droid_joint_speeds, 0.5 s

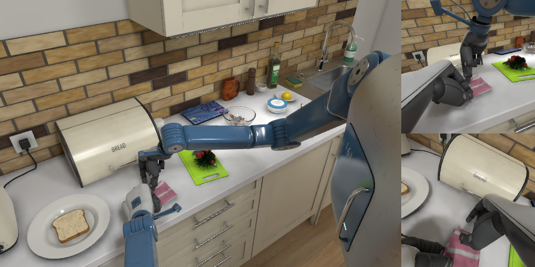R joints 20 36 -26 104 15 -84 78, 740 -336 941, 8 24 -97, 71 -69 -11, 23, tips 22 36 176, 22 98 178, 9 62 105, -14 57 94, -30 56 84. L joints 53 17 -86 81 65 -15 21, 676 -250 934, -12 -56 -82, -68 65 -35, 0, tips 19 -63 176, 23 -76 179, 9 -64 89, -14 -61 79, -31 -59 72. Torso joints 567. Camera 370 439 1765, 16 -80 -58, -98 -19 -2

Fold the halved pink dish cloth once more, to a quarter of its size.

[0.02, 0.02, -0.05, 0.00, -0.20, 0.08, 0.04, 0.83, 0.000, 0.000, 0.000, 0.000, 0.000, 0.000, 0.000, 0.000, 0.000, 0.000, 0.000, 0.000, 0.000, 0.000, 0.000, 0.00, 0.00, 0.00, 0.00, 0.00, 0.00, 0.00, 1.00, 0.000, 0.000, 0.000, 0.000, 0.000, 0.000, 0.000, 0.000, 0.000, 0.000, 0.000, 0.000, 0.000, 0.000, 0.000, 0.001]
